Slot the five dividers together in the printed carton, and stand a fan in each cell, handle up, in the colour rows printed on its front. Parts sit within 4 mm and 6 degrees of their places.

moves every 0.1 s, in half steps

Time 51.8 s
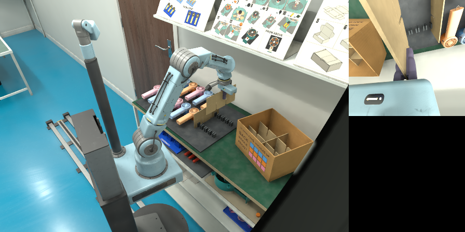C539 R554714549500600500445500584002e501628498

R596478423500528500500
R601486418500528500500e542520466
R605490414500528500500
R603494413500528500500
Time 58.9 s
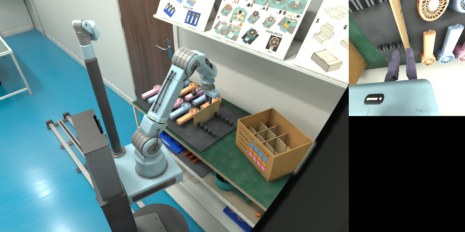C539 R533735571500600500437500578015e502635512

R504546500503498499500
R504556502
R501552503500500500500
R501548503
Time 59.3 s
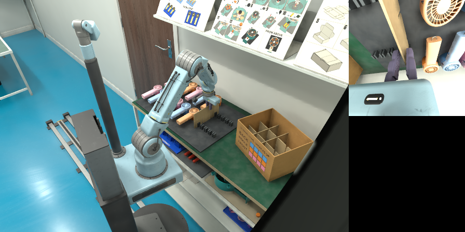C539 R533745571500600501437500578015e506640516

R500544500e520522514
R499536497
R502526496
R500514496
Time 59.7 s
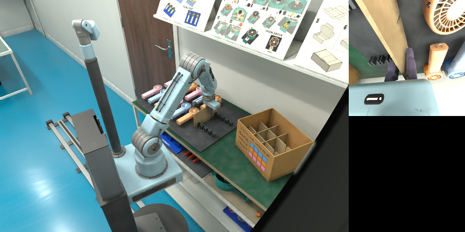C539 R534754570500600500437500578015e509644519

R501504498
hold
hold
R500500500500500500485
hold
